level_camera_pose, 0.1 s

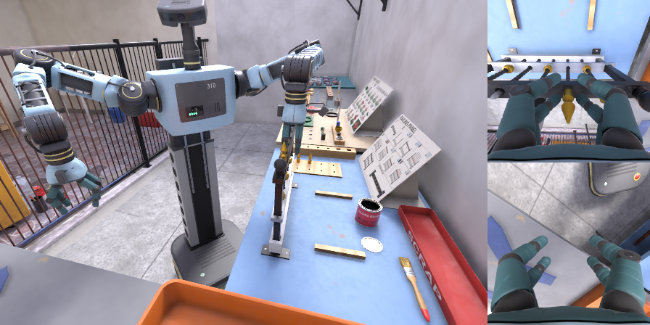R -469 397 530, 0 100 0, 93 0 37, 59, tips 19 -38 131, 19 37 131, -19 37 131, -19 -37 131. L 139 301 662, -1 100 -1, -26 -1 -97, 23, tips 18 20 131, 19 -19 131, -19 -20 130, -19 20 130. Base. Camera 618, -1 47 88, 100 3 0
R383599383500600500593500537059t500500500i500500500m500500500r500500500 L535575416499600499474499403023t500500500i500500500m500500500r500500500 B500500500

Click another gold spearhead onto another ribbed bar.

L535575416499600499474499403028t500502500i500496500m500496501r500504501
